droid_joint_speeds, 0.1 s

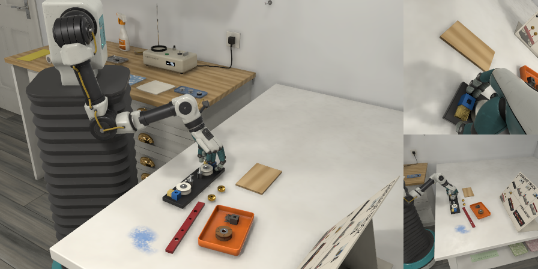R joints 7 0 103 -17 -82 33, 451 -275 35, -7 8 -99, 82 -56 -10, 53, tips 15 13 124, 23 80 125, 6 81 126, -10 40 65, -22 39 59. Torso joints 443. Base. Camera 364 -1542 825, 4 88 -47, 100 -4 1

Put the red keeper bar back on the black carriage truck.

[0.04, 0.00, 0.09, 0.00, -0.13, -0.04, 0.45, 0.000, 0.000, 0.000, 0.000, 0.000, 0.000, 0.000, 0.000, 0.000, 0.000, 0.000, 0.000, 0.000, 0.000, 0.000, 0.000, 0.000, 0.000, 0.00]
